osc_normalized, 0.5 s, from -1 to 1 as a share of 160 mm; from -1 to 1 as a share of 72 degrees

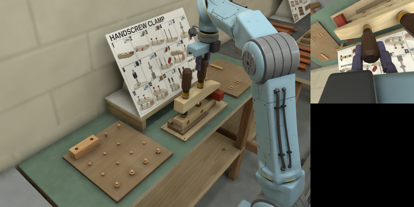R 457 -222 222, 0 0 -100, 16 99 0, 29. Base. Camera 16 562 665, 53 -63 -57, -76 -65 0

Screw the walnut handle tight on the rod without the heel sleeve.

[-0.035, 0.009, -0.001, -0.002, 0.002, -0.346, 0.97, 0.000, 0.000, 0.000]
